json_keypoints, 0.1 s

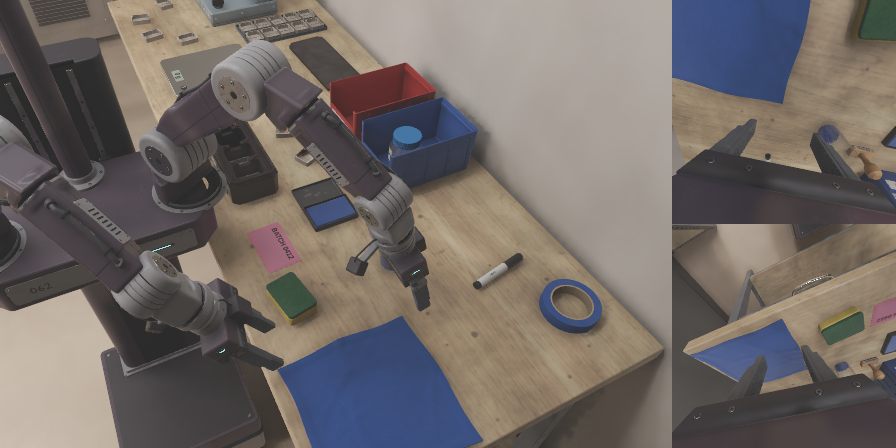R 433 211 117, 9 53 -84, -98 18 1, 60. L 415 489 99, -2 29 -96, -100 0 2, 92. Camera 872 110 893, -60 30 -74, 44 90 1
{"right": {"points": [422.3, 147.1, 218.0, 472.4, 203.4, 116.5, 393.9, 217.8, 117.1]}, "left": {"points": [416.8, 453.8, 213.9, 358.8, 488.7, 100.2, 470.4, 489.2, 98.2]}}

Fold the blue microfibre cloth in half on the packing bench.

{"right": {"points": [437.3, 153.8, 193.6, 480.0, 223.5, 97.2, 400.3, 226.9, 97.3]}, "left": {"points": [442.0, 442.7, 185.2, 384.8, 472.6, 69.7, 496.4, 473.0, 68.4]}}
